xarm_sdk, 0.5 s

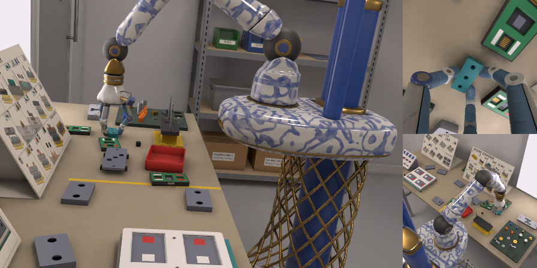R 540 -97 6, 0 0 -100, 100 9 0, 35, tips 0 -27 146, 21 13 145, -21 13 145. Base. Camera 570 1261 426, -22 -93 -29, -97 20 12
arm.set_servo_cartesian([539.5, -97.3, 5.7, 180.0, 0.0, 95.4])
arm.set_gripper_position(208)
arm.move_thumb(0.0, -27.1, 146.4)
arm.move_index(20.6, 13.2, 145.5)
arm.move_middle(-20.8, 13.3, 145.2)
base.move(0.0, 0.0, 0.0)

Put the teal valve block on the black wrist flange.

arm.set_servo_cartesian([524.7, -95.3, 54.1, 179.9, 0.0, 94.4])
arm.set_gripper_position(107)
arm.move_thumb(0.0, -19.1, 144.5)
arm.move_index(17.1, 7.9, 144.3)
arm.move_middle(-17.2, 8.6, 144.0)
